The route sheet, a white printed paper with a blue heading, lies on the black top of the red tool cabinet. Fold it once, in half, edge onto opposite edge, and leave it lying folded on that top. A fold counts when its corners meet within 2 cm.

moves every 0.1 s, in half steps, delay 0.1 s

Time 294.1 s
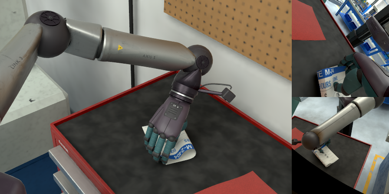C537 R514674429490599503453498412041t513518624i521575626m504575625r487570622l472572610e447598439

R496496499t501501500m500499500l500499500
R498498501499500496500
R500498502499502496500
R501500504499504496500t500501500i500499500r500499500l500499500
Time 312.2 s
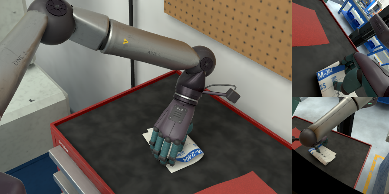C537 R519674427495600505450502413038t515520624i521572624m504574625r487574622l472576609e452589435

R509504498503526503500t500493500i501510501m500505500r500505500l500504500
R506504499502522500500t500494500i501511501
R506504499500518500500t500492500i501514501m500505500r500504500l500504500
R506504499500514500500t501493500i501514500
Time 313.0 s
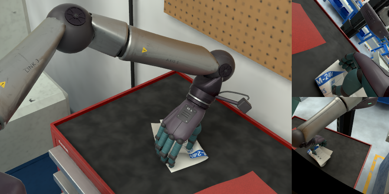C537 R522674427493599508432501427061t515508624i521586625m504582625r487582622l472584609e461591431

Rt500504500i500498500
hold
hold
hold
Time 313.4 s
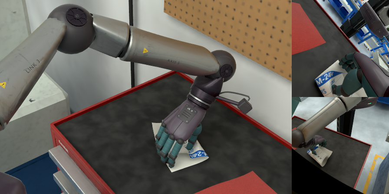C537 R522674427493599508431501427059t515510624i521586625m504582625r487579622l472580610e462591430

hold
Ri500498500
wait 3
Rt500502500m500499500
hold
R498504500498500500500t500501500
R498504500496500499500t500500501m500501500r500503500l500503500
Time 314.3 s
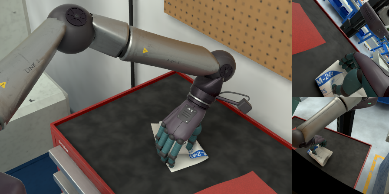C537 R522674427493599508431501427058t515511624i521586625m504582625r487578622l472580609e462591430

R500502502491498502500t500499500m500503500r500506500l500506500
R500500502488498507500t500498500r500506500l500506500
R499498504486502509500
R497500503486512507500
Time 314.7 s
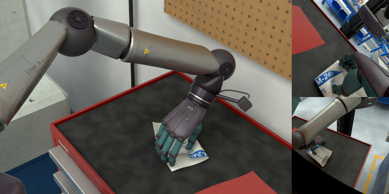C537 R522674427492600504432498427058t515511624i521585625m504584625r487583622l472586610e462592431

R497502505489518504500t500499500i500499500m500499500r500499500l500499500
R494504507492522500500
R494504507494522499500t501504500i500498500r500494500l500494500
R494504507494522499500t501500500m500499500r500499500l500499500
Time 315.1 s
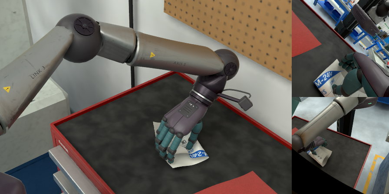C537 R521673429490600498425492435057t514511624i521584625m504583625r487583622l472586610e465595429

R495504505494522499500t501503500i500498500r500496500l500496500
R495504505494522499500t501504500i500498500m500499500r500497500l500497500
R495504505494524499500t501502500
R497504505494524499500t501503500i500498500m500499500r500497499l500498500
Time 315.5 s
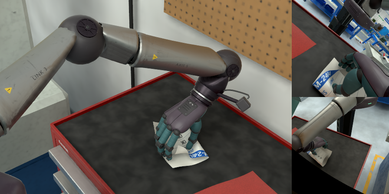C537 R521673430492600496417491445053t514514624i521581625m504583625r487579622l472580610e466596428

R497504505494524499500t501502500i500499500
R497504503494524499500t501503500i500498500m500499500
R497504503496520499500t501503500m500499500l500499500
Rt501503500i500498500r500499500l500498500
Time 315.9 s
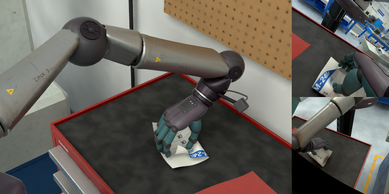C537 R521673431493600494410491457050t514516624i521579625m504582625r487576621l472579610e468596427

Rm500499500
R497504497m500499500
Rt501501500r500499500
Rm500499500l500499500
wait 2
Rr500499500
hold
R497504497500498498500t501500501r500500501
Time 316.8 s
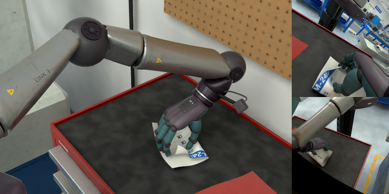C537 R521673432493600494409492460047t514517624i521578625m504580625r488574621l472576610e469596427

R495504497504494493500t501498501i500501500r500503501l500503500e478496515
R493506496508492485500t501497500i500503500m500501500r500506500l500506500
R493506496511494480500t501496500r500507500l500507500
R493504496513496479500t500496500
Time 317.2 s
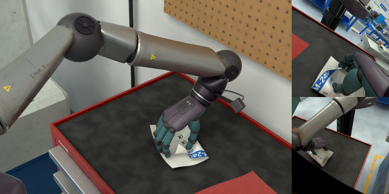C537 R521674431499600497410498457050t515515624i521580625m504580625r488578622l472581610e465595429

R493498494514498477500r500502500
R493496494517500473500
R493494494518500469500
R491494494520500468500m500501501
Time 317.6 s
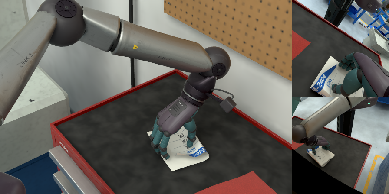C537 R520673431513599506411514457053t515512624i521581625m504581625r488582622l472584610e457588432

R491494494521500464500
R489496493521500462500
R489496493521500462500
R491498494521500466500i501500501
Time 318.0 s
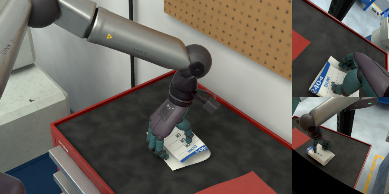C537 R519671431533593518416537460054t515512624i521581625m504581626r488582622l472584610e446578434

R493498494517500473500m500501500
R497500495510500482500
Rt500501500i500503501
R500502498m500501499
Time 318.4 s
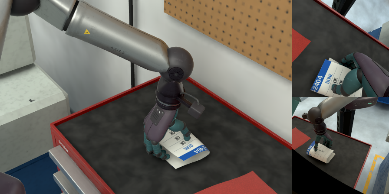C537 R518670430546585525423552464053t515512624i521578625m504581626r488582622l472584610e437572434

Ri500504500
Ri500505500
hold
Ri500505500m500500501
Ri501506500
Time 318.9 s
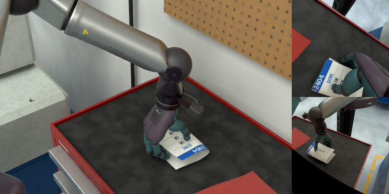C537 R518670430546585526423553464053t515513624i521579626m504582625r488582622l472584610e437572434

hold
Ri501506500
Ri500507500m500499500
R498500500502502492500e482504506
R496494499500504482500i500507500
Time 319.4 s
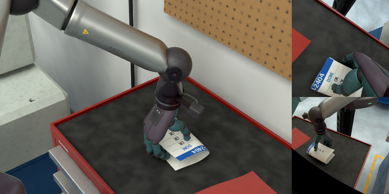C537 R519670430547585526423553464053t515513624i521579625m504581625r488582622l472584610e437572434

R490490498503504472500i500507500
R488490497508504467500
R485490494511502472500
R486494490509502481500
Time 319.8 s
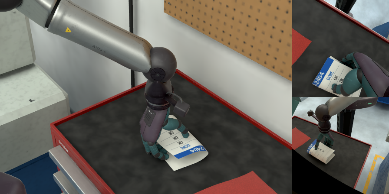C537 R518669430558577526430563466055t515513624i521584625m504581625r488582622l472584610e429570435

R486496490504500491500i500501500
R486498490i500497500
R487500493500500498500i500495500
hold
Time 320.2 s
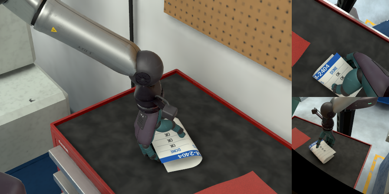C537 R516668429564571528436570469055t515513624i521585625m504581625r488582622l472584610e424567434

hold
R499498498
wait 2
R500500498500504500500t500503500i500499500m500499500r500494500l501494500
R500500500498508501500t500508500i500496500m500498500
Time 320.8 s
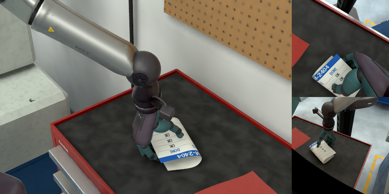C537 R515668429564571528436570469053t515513624i521582625m504581625r488582622l472584610e423567434

R500502500498508501500t500501500i500499500m500499500l500496499
R499502498500508500500t500505500i500496500m500498500r500497500l500497499
R497504495500506500500t500502500i500495500m500495500l500498500
R495504495500506500500t500504500r500496500l500496500
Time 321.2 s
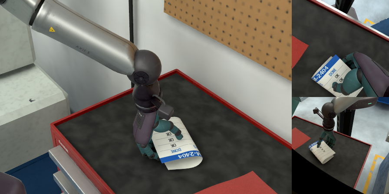C537 R515668429565572525434570471047t515517624i521579625m504579625r488575622l473578609e423568434

R497504497500506500500t500503500i500495500m500495500
R497504497500506500500t500502500i500499500m500499500r500496500l500496500
R499502498500506500500t500508498i500496499m500498499r500497500l500497500
R499502498500506500500t500504500i500495500m500495500r500496500l500496500
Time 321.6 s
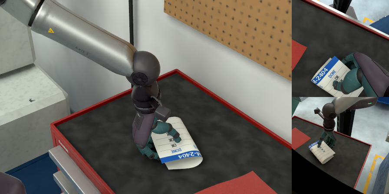C537 R514669428566571522433570474037t515521624i521573625m504573625r488571622l473573609e422569435

R499502498500506500500t500503500i500496500
Rt500501501i500497501m500496501r500496500l500496500
R499502498500506500500t500503500i500496500m500495500
R499502498t500503499i500498499m500499499r500496500l500496500
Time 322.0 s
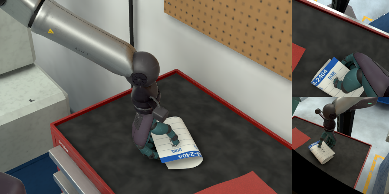C537 R514670428567572520433570476028t515526624i521569625m504569625r488568622l473570609e422570435

R499502498502504500500t501510498i500494499m500497499r500496500l500496500
Rt500502500i500499500m500499500r500496500l500496500
Rt500507499i500496500m500497500
Rt501512496i500493498m500495499r500498500l500498500
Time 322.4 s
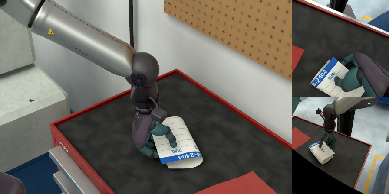C537 R514670428567572519432570478016t516533623i521563625m504565625r488562622l472564609e422570435

Rt501512496r500498500l500498500
Rt500504499i500497499r500498500l500497500
Rt499496502i500501501r500498500
Rt499494502i500502501m500501501r500498500
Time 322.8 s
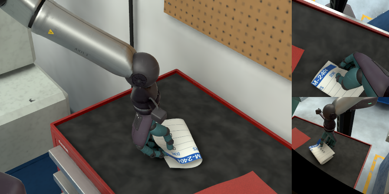C537 R514670428567572519432570478002t516542620i521558623m504561624r488559622l472561609e422570435

Rt499494502m500500501r500498500l500499500
Ri500501501l500499500
Rt500497501
Rt500498501r500499500l500499500
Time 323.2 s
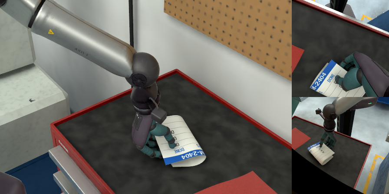C537 R514670428567572519432570478010t515535623i521560625m504561625r488557622l472559609e422570435

Rt500498501l500499500
Rr500499500l500499500
R504496499t500499500i500501500m500501500r500501500l500501500
R508494500t500498500i500502500m500502500r500504500l500504500
R512494501497500503500t500492500i500508500m500508500r500512500l500511500
R512496501495500511500t500497500i500503500m500503500r500507500l500507500
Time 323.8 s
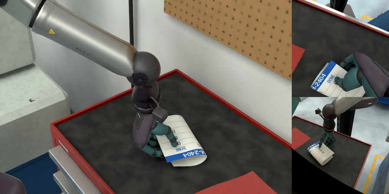C537 R515669428567572519432570478015t515532624i521562625m504562625r488559622l472561609e422570435

R514500503492500523500t500491500i500509500m500509500r500512500l500510500
R514502501491500531500t500498500i500502500m500502500r500503500l500504500
R514504501491498537500t500493500i500507500m500507500r500507500l500508500
R513502499493496537500e573524497
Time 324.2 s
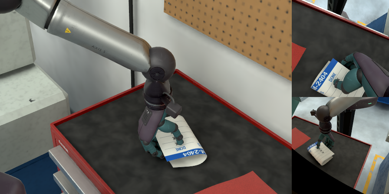C537 R517670429557581515423559475030t515525624i521569625m504569625r488570622l472571609e428572436

R513502499497496538500
R511502498499494539500t500497500i500502500m500502500r500502500l500502500
R508502500498496534500r500502500
R506502499495498530500i500501500
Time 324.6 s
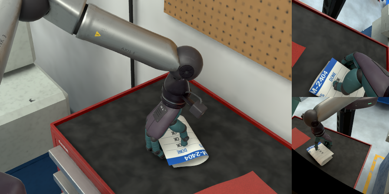C537 R518671429537592515413539471039t515520624i521574625m504574625r488574622l472577609e441575434

R504504499492500525500
R502502499491502522500t500497500i500503500m500503500r500502500l500503500
R500502498491502519500r500503500
R496500499493500513500
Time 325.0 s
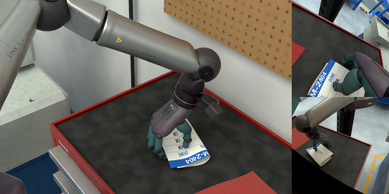C537 R518672429522597510408524470043t515518624i521576625m504576625r488576622l472579609e450579433

R495500497496500507500t500496500i500504500m500504500r500504500l500504500
R491500496497500505500t500497500i500502500m500502500r500502500l500502500
R491498496499500506500t500495500i500505500m500505500r500505500l500504500
R493498496499500506500t501498500i500502500m500502500r500502500l500502500
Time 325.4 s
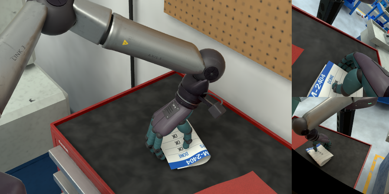C537 R517672429517598507407518469050t514514624i521579625m504580625r487580622l472582609e453581432

R493496496499500506500t501495500i500506500m500505500r500505500l500506500
R493496496496500507500t500498500i500502500m500502500r500502500l500502500
R492496498496500509500t500494500i500506500m500506500r500506500l501503500
R493496496495500511500i500504500l501501500
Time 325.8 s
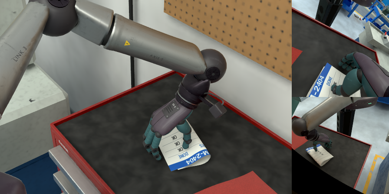C537 R516672428513599505406514469059t515510624i521584625m504584625r487585622l472587609e454582432

R495490497
R495482497500500502500l500502499
R494470499501500494500
R493462496505500489500
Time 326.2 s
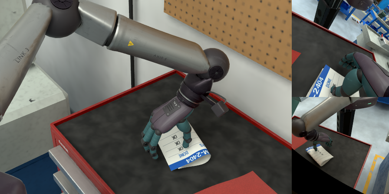C537 R515670428509600504405510469067t515506624i521588625m504588625r487589622l473589609e455582431

R489450495506500485500l500500501
R483438492508500483500l500499501e446450502
R485446494506500485500l500499500e451458501
R489468495
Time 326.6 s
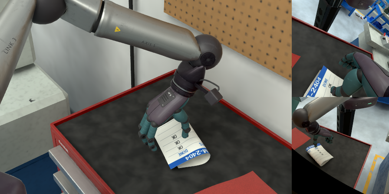C537 R514661428518598508407519469067t515506624i521588625m504588625r487589622l473590609e449575431

Rl500501500
R500496498l500500501
Rl500500501
Rl501500500
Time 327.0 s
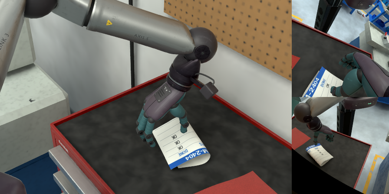C537 R513659427520598508407522470067t515506624i521588625m504588625r487589622l473590609e445572431

Rl500501500
Rt500501500i500499500m500499500r500499500
R496486499
R494466499
R484440496504500491500
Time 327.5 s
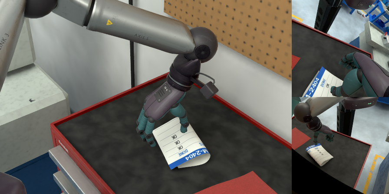C537 R513658427520598508407522470066t515506624i521587625m504588625r487588622l473590609e445572431

R475420492508500477500
R465406492511500464500
R459400490512500460500
R464416489510500467500e398438470
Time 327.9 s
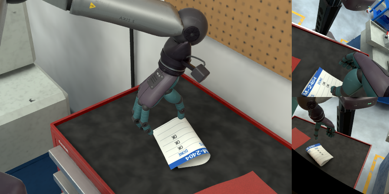C537 R510646427531594512410533471066t515506624i521587625m504587625r487588622l473590609e435562429

R474440490
R487468493
hold
hold
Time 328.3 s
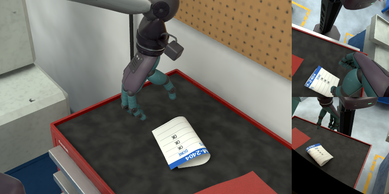C537 R505634426544588516416547472066t515506624i521587625m504587625r487588622l473590609e421553424

hold
hold
hold
hold
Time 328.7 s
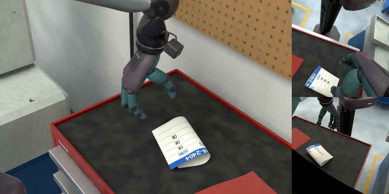C537 R505634426544589516416547472066t515506624i521587625m504587625r487588622l473590609e421553424

hold
hold
hold
hold
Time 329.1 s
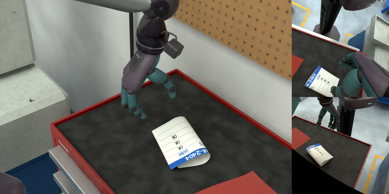C537 R505634426544589515416546472066t515506624i521587625m504587625r487588622l473590609e421553424

done
